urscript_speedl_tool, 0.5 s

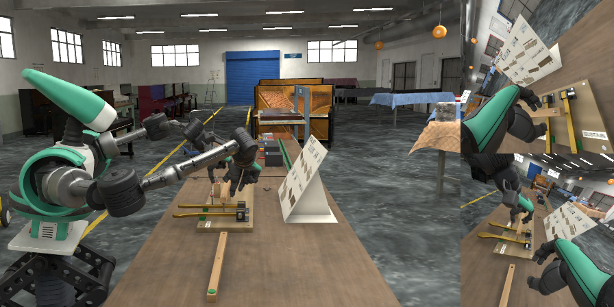R 9 332 1208, -24 94 23, 35 -14 93, 31, tips 15 23 125, 24 69 125, 6 70 125, -10 40 66, -21 39 60. L -46 354 1430, -11 95 28, -91 2 -41, 31, tips 14 -23 124, 23 -70 125, 6 -70 125, -10 -40 66, -21 -39 59. Base. Camera 1376, 0 18 98, 100 2 0

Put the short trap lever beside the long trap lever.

speedl(in_tool([0.000, 0.000, 0.000, 0.00, 0.00, 0.00]), a=5) # right
rq_move(172) # right
set_thumb([0.000, 0.000, 0.000]) # right
set_index([0.000, 0.000, 0.000]) # right
set_middle([0.000, 0.000, 0.000]) # right
set_ring([0.000, 0.000, 0.000]) # right
set_little([0.000, 0.000, 0.000]) # right
speedl(in_tool([0.000, 0.000, 0.000, 0.00, 0.00, 0.00]), a=5) # left
rq_move(173) # left
set_thumb([0.000, 0.000, 0.000]) # left
set_index([0.000, 0.000, 0.000]) # left
set_middle([0.000, 0.000, 0.000]) # left
set_ring([0.000, 0.000, 0.000]) # left
set_little([0.000, 0.000, 0.000]) # left
set_base([0.003, -0.102, 0.100])
